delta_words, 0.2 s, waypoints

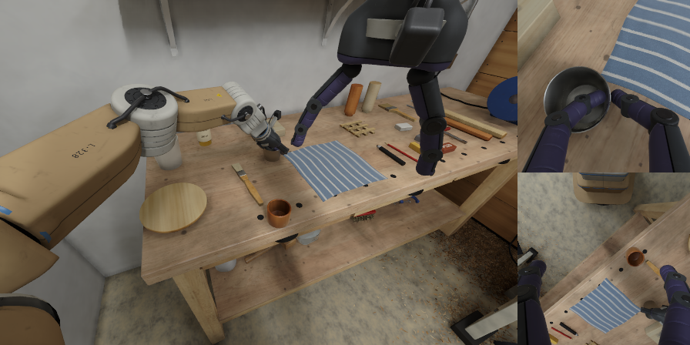R 120 142 215, 0 100 0, -91 0 41, 126, tips 0 -74 146, 0 74 147. L 69 416 624, 41 76 50, 78 0 -63, 4, tips 0 16 146, 0 -5 147. Camera 460, 0 64 77, 100 0 0

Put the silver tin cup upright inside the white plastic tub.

R right 0 tipaway 0 L left 1 up 1 near 1 close 4t500496500i500501500
